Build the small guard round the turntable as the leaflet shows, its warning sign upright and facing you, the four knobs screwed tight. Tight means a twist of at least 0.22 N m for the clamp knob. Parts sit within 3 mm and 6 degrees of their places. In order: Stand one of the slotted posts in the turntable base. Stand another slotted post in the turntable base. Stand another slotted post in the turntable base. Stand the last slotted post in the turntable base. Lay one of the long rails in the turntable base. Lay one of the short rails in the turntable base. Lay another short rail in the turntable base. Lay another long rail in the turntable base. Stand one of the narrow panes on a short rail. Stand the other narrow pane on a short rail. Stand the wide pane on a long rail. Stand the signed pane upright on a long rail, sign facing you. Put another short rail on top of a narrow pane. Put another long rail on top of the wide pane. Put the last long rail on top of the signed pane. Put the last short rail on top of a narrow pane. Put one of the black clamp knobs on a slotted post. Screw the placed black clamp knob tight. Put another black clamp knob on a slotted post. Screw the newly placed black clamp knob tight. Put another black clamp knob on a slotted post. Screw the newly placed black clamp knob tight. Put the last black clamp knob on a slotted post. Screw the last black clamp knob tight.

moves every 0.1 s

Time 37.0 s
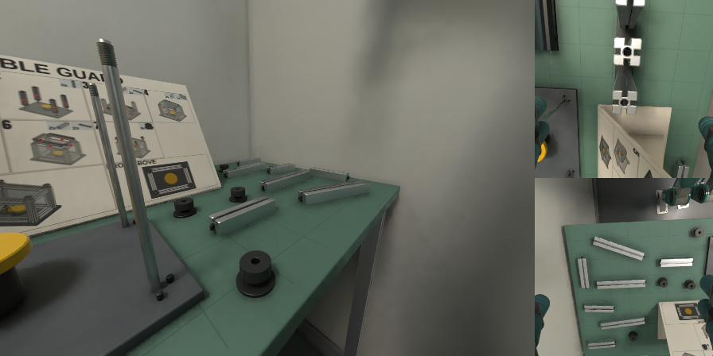C516 R538432342500600500431500428126t500425646i512574647m488574647e586410297 L371479282500600500428500569126t500575645i512426647m488426647e395442214 E454515

L497500498
hold
hold
hold
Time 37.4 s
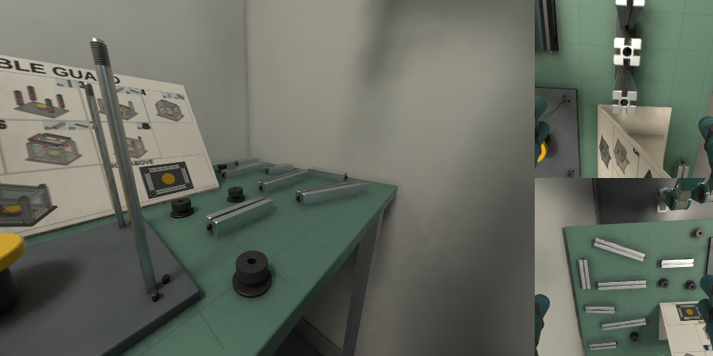C515 R538430340500600500431500428126t500425646i512574647m488574647e585408296 L370478280500600500428500569126t500575645i512426647m488426647e395440212 E454515

hold
hold
E504499
E522494
E552484
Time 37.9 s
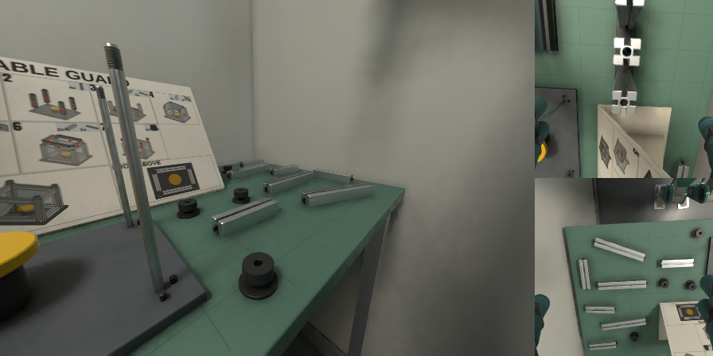C515 R540432341500600500429500429126t500425646i512574647m488574647e587410295 L372479284500600500429500571126t500575645i512426647m488426647e395442216 E457515

E586474
E614466
E629461
E629461
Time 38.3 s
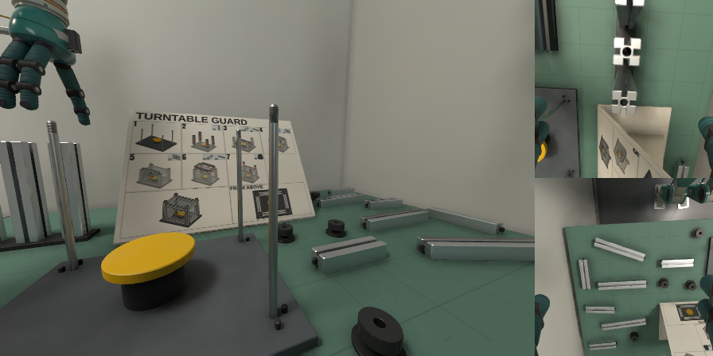C508 R582434312500600500406500466126t500425646i512574647m488574647e605412251 L405482331500600500465500594126t500575645i512426647m488426647e397444260 E485506

E614466
E585475
hold
hold
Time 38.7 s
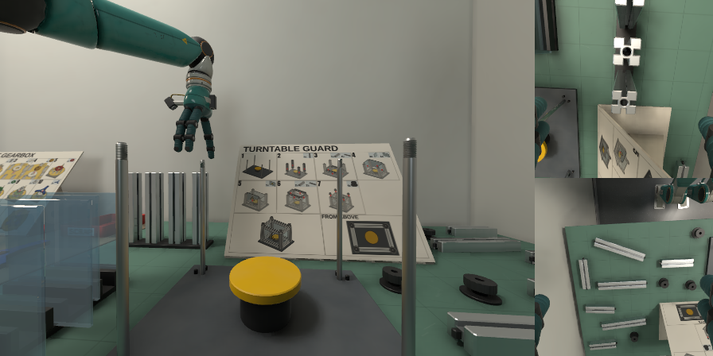C500 R612435269500600500400500507126t500425646i512574647m488574647e608413204 L459483360500600500507500600126t500575645i512426647m488426647e422445298 E504501

hold
hold
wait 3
L500503500t500494500i500506500m500506500
L500507499t500488500i500512500m500512500
